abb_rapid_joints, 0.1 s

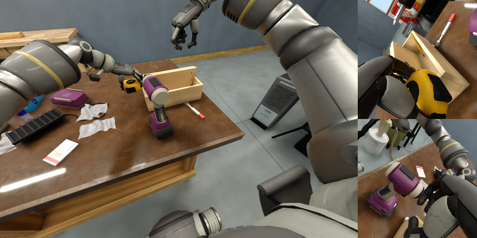R joints 105 45 -63 77 119 -100 -55, 595 -199 1193, 0 0 -100, -14 99 0, 11, tips 14 22 90, 15 57 91, 5 36 62, -9 34 55, -18 33 50. L joints 97 20 -80 58 112 -59 -64, 727 -3 1029, 22 -11 -97, 2 99 -11, 74, tips 12 7 104, 18 -80 106, 4 -80 105, -10 -78 102, -23 -78 91. Torso joints 230. Camera 200 -29 1328, 63 -24 -74, -36 -93 0
T_ROB_R: MoveAbsJ [105.4,44.7,-63.3,77.2,119.1,-99.5,-55.3], vmax, fine, tool0;
T_ROB_R: g_MoveTo 11.4;
T_ROB_R: Set_thumb [14.0,22.4,90.5];
T_ROB_R: Set_index [14.7,56.6,91.3];
T_ROB_R: Set_middle [5.3,36.3,62.3];
T_ROB_R: Set_ring [-8.5,33.9,55.4];
T_ROB_R: Set_little [-17.7,32.9,49.9];
T_ROB_L: MoveAbsJ [97.5,19.5,-80.5,58.3,111.8,-59.4,-64.2], vmax, fine, tool0;
T_ROB_L: g_MoveTo 73.9;
T_ROB_L: Set_thumb [11.8,6.8,104.2];
T_ROB_L: Set_index [17.8,-79.8,106.1];
T_ROB_L: Set_middle [3.6,-79.7,105.2];
T_ROB_L: Set_ring [-10.2,-78.1,102.2];
T_ROB_L: Set_little [-23.4,-77.5,90.9];
Set_torso [230.1];

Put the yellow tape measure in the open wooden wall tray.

T_ROB_R: MoveAbsJ [105.4,44.8,-63.2,77.2,119.1,-99.6,-55.4], vmax, fine, tool0;
T_ROB_R: Set_thumb [14.4,22.4,89.9];
T_ROB_R: Set_index [14.7,56.7,91.2];
T_ROB_R: Set_middle [5.3,36.4,61.5];
T_ROB_R: Set_ring [-8.6,33.6,54.7];
T_ROB_R: Set_little [-18.2,32.9,49.6];
T_ROB_L: MoveAbsJ [97.9,10.6,-79.9,49.5,110.0,-59.4,-64.3], vmax, fine, tool0;
T_ROB_L: g_MoveTo 58.6;
T_ROB_L: Set_thumb [11.4,-18.6,107.2];
T_ROB_L: Set_index [17.7,-68.8,107.2];
T_ROB_L: Set_middle [3.6,-66.9,104.2];
T_ROB_L: Set_ring [-9.5,-73.1,102.4];
T_ROB_L: Set_little [-23.4,-77.5,91.0];
